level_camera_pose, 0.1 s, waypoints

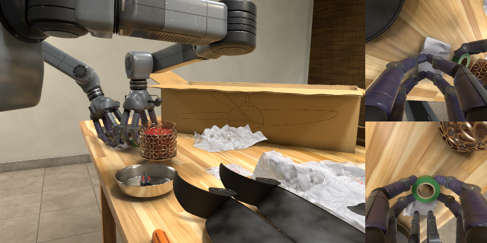R -150 256 1024, 0 100 0, -50 0 -87, 35, tips 23 -27 175, 22 27 175, -22 31 175, -22 -32 175. L -240 275 1089, 45 86 -24, 71 -51 -49, 0, tips 22 7 177, 22 -6 177, -22 -7 177, -22 6 177. Camera 296, 0 18 98, 100 0 0
R463564506500600500450500413035t500500500i500500500m500500500r500500500 L440569522545586476571449451000t500500500i500500500m500500500r500500500

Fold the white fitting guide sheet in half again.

R459564506501600500440500420019t499513495i500480494m500478494r500522494 L440569522545586476571449452001t500483492i500524487m500524488r500475487
